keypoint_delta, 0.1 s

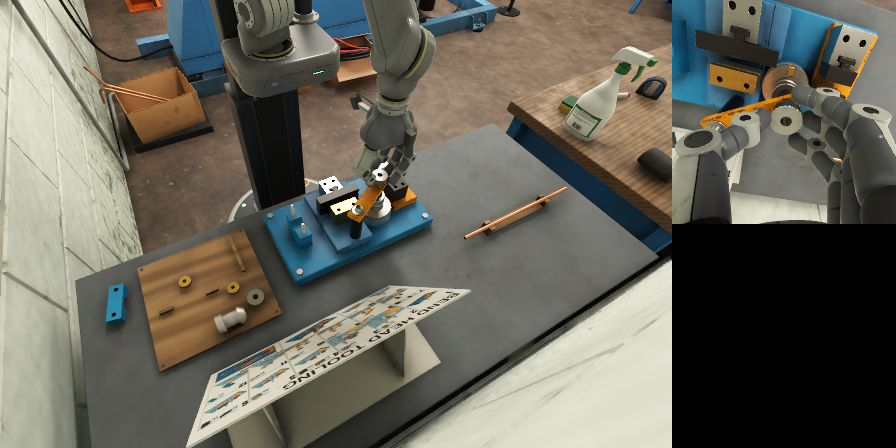R 110 555 549, -1 100 0, 78 1 63, 32, tips 0 -26 175, 30 16 175, 0 29 178, -30 16 175. Base. Camera 729, 2 81 59, 100 -2 0

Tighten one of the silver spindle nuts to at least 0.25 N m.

R502500501504500525496500476t500513496i500500501m500488497r500500501 B500500500
